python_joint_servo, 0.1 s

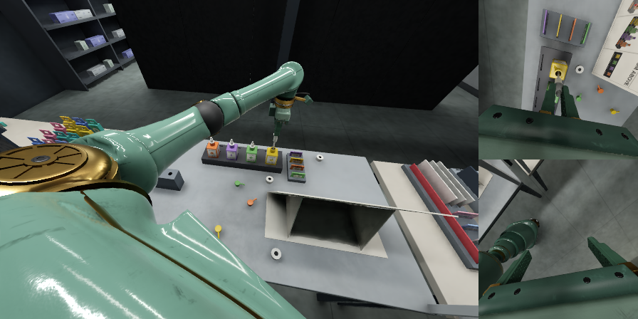R joints 109 13 67 106 23 131 8, 200 -584 439, 0 0 -100, 0 -100 0, 110. L joints 72 23 -51 57 102 -128 9, 599 256 223, 0 1 -100, -86 -50 0, 12. Torso joints 401. Base. Head 39 49. Camera 106 49 635, 51 42 -75, 63 -77 0
right.servo_j([1.904, 0.228, 1.174, 1.845, 0.398, 2.281, 0.147])
right.gripper.move(0.110)
left.servo_j([1.264, 0.408, -0.895, 0.998, 1.780, -2.233, 0.161])
left.gripper.move(0.012)
torso.move(0.401)
base.move(0.000, 0.000, 0.000)
head.move(0.686, 0.851)

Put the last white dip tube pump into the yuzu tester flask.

left.servo_j([1.211, 0.401, -0.891, 0.982, 1.692, -2.140, 0.090])
left.gripper.move(0.000)
head.move(0.685, 0.850)
